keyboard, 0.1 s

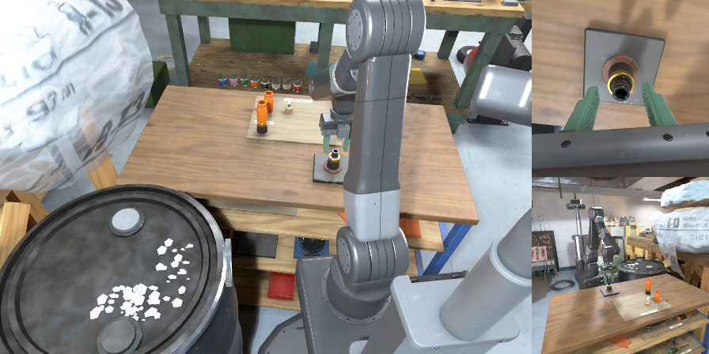R 213 777 831, 0 100 0, 99 0 10, 50. Base. Camera 1725, 0 74 67, 100 0 0

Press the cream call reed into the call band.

> a6 r7 w14
